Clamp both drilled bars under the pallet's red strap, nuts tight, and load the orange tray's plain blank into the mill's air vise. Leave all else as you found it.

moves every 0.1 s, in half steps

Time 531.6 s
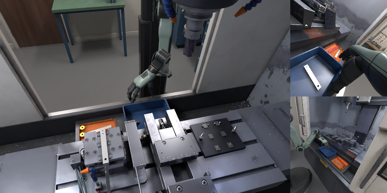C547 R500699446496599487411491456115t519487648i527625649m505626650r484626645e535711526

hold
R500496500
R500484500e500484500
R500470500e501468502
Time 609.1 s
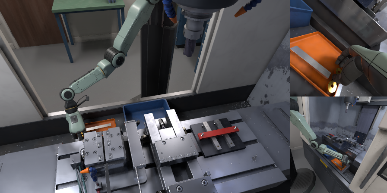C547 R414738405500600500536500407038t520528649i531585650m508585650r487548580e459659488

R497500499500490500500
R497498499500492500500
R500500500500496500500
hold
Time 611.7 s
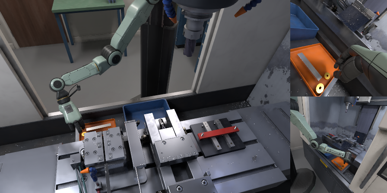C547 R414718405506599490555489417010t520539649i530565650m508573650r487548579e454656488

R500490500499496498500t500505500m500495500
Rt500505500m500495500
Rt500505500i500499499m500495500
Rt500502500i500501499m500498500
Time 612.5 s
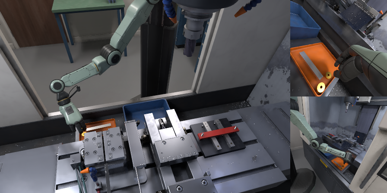C547 R414722406504600494557492418015t520539649i531574650m508573650r487548580e454655487

R507552503510496508500t500489500i500510500m500511500
R504548502507496507500i500507500
R503542501505498504500
R501534502
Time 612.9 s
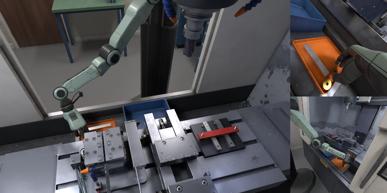C547 R415733406501600500559500419036t520529649i531584650m508584650r487548580e453651483

R500526500
R500522500
R500514500
hold
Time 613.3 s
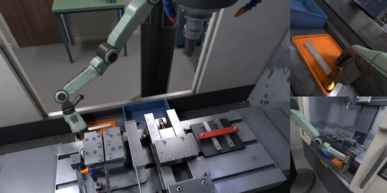C547 R415738406501600500559500419036t520529649i531584650m508584650r487548580e451648481

Rt500499500
hold
hold
R498500501t500504500i500497500m500497500
R497500502t500505500i500495500m500495500
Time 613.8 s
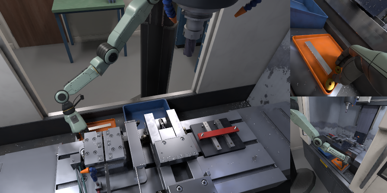C547 R415738406500600500559500419036t520529649i531584650m508584650r487548580e451648482

R497500502i500495500m500495500
Rt500504500i500495500m500495500
Rt500504500i500495500m500495500
Rt500504500i500495500m500495500
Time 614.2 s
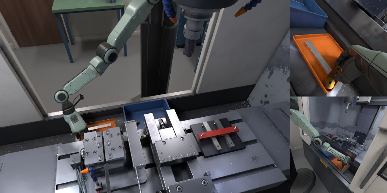C547 R414738407500600500559500419025t520534649i531578650m508578650r487548580e451648482

Rt500499500i500497500m500500499
Rt500504499m500498499r500500499
Rt500509497i499497498m500496498r500500497
Rt501511497i499496498r500500496
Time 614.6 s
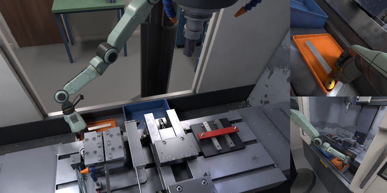C547 R414738407500600500559500419023t520534649i531576650m508577650r487548579e451648482

Rt501508498i499497499r500500496
Rr500500497
Rr500500497
Rr500500497
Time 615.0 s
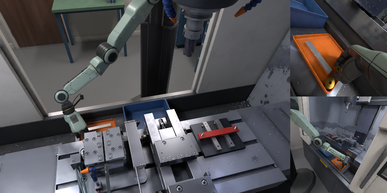C547 R414738407500600500559500419022t520535648i531576650m508576650r487548574e451648482

Ri500496499r500501497
Rr500501497
R500498500t500508498r500501497
R500486500r500501497
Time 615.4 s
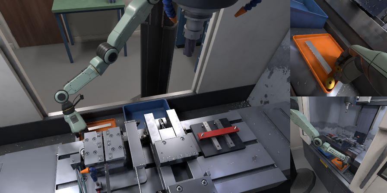C547 R414738407500600500559500419022t520535648i531576650m508576650r487549570e451648482

R500470500t500509498m500495498
R501452502496496498500i499495498r500502498
R499438503494490495500
R497434502492486491500t501510497m499495498
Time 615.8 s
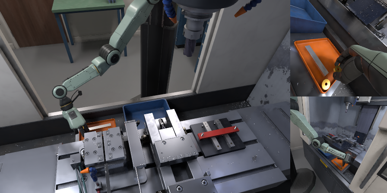C547 R415728407502600497562497422022t520535648i531575649m509576650r487552567e453652485

R497438502490484490500
R498452501492488491500
R500468500494492495500i499495499
R500484500498494497500
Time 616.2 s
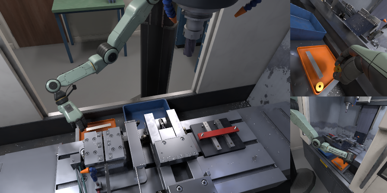C547 R414718407508599491569488428021t520536648i531576649m508576649r487552567e450650485

hold
hold
hold
R517490503498502501500
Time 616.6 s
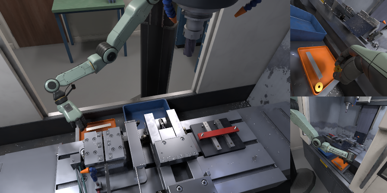C547 R414717407509599491569488429021t520536648i531576650m508576649r487552567e449649484

R533480506496502501500
R547476509494502502500
R553472510493502500500
R556470510493502500500
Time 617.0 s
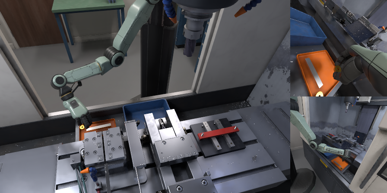C547 R423712408507599487568485428021t520536648i531576650m508576649r487552567e459661491

R561466511491500501500
R570462513489500502500
R578460514489502502500
R583456515488502501500t500510498
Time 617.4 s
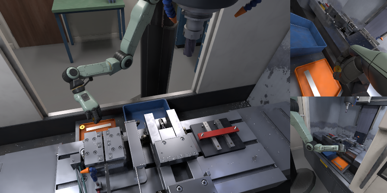C547 R438703411504598479568482429021t520536648i531576650m508576649r487552567e472671499

R588452515488502501500
R591450515487502502500
R593450516487502502500
R596450516487500502500
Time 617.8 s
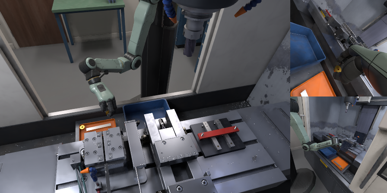C547 R458692413501595469567477429021t520535648i531575650m508576649r487552567e485679508

R598450515487500502500
R597452514488498501500
R597454511489496502500
R598458508489494502500
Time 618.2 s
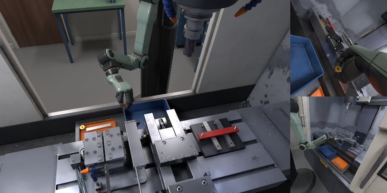C547 R480681416498592461568473432021t520535648i531575650m508576649r487552567e496682515

R601460506490492500500
R602464503493488500500
R602468500493486500500
R601472498493486500500
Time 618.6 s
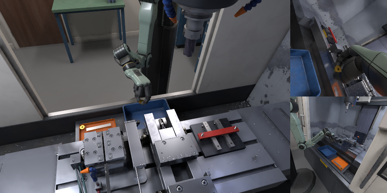C547 R502673416500589455573470439021t520536648i531575650m508576649r487552567e502683518

R601474496494484499500
R602476493494480499500
R604478492496478498500
R604482489498478497500
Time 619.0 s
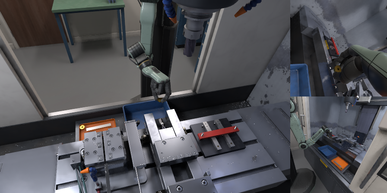C547 R523668415504588452580468449021t520536648i531575650m508576649r487552567e505683515

R605482486496476498500
R603482487496476498500
R603484487498478497500
R603484487498478497500
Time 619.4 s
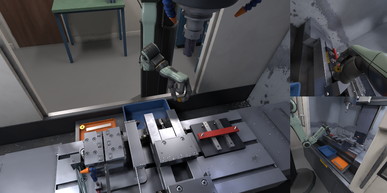C547 R549663411514587452588467466021t520536648i531575650m508576649r487552567e510681507

R604484485498476497500
R604484485499476498500
R603484480501476497500
R602486471504478499500
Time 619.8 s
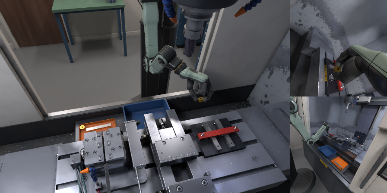C547 R570660408522586455592466480021t520536648i531575650m508576649r487552567e517677496

R598490462510480500500
R590494450515482504500
R578496444519484506500
R561498441522488507500
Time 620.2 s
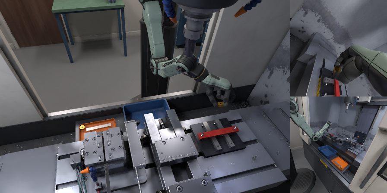C547 R593659398525592469595471492021t520536648i531575650m508576649r487552567e528666478

R546502444521492510500
R537504445520492511500
R532504451517494508500
R528504456516494509500t499510498
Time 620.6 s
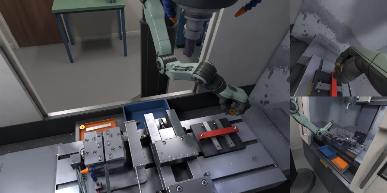C547 R601660388520597484597479494021t520536648i531575650m508576649r487552567e535651463

R525504459514494510500
R523506460512496511500
R521516466510496515500
R518524473510496518500
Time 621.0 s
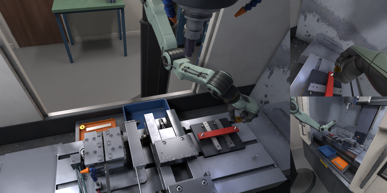C547 R608663379511599497599489496021t519535649i531575650m508576649r487552567e541635453

R511524485505498518500
R504520495500500514500
R499514498
hold
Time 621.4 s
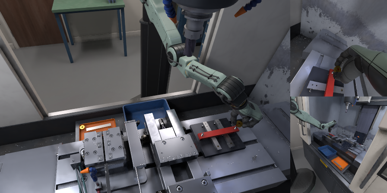C547 R609668378501600500600499497021t519535649i531575650m508576650r487552567e545628450

R497498499498500501500
hold
hold
R500500500
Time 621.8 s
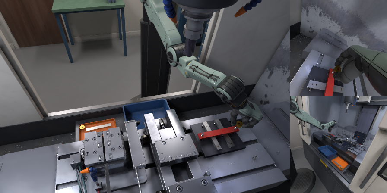C547 R609668378500600500600500497021t519535649i531575650m508576650r487552567e545628451

hold
R498502501500504500500
R498506504500512500500t501510497m501495499
R498510504500520500500
